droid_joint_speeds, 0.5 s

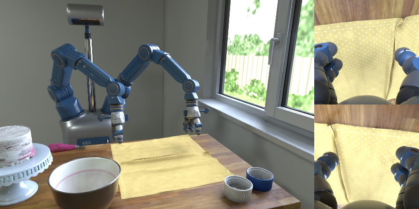R joints -28 52 12 89 -46 50 -113, 489 119 89, 23 0 -97, -97 0 -23, 81, tips 0 -53 116, 16 51 118, -15 51 118. L joints 13 32 -31 86 13 43 134, 485 489 90, 23 0 -97, 97 0 23, 82, tips 0 53 116, 15 -51 118, -15 -51 118. Torso joints 200. Camera 1453 34 469, -94 26 -23, 26 96 1

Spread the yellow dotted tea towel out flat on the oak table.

[-0.50, -0.26, -0.29, 0.75, -0.61, -0.41, 1.01, 0.29, 0.000, 0.000, 0.000, 0.000, 0.000, 0.000, 0.000, 0.000, 0.000, 0.44, -0.49, 0.35, 0.78, 0.43, -0.62, -0.76, 0.28, 0.000, 0.000, 0.000, 0.000, 0.000, 0.000, 0.000, 0.000, 0.000, 0.001]
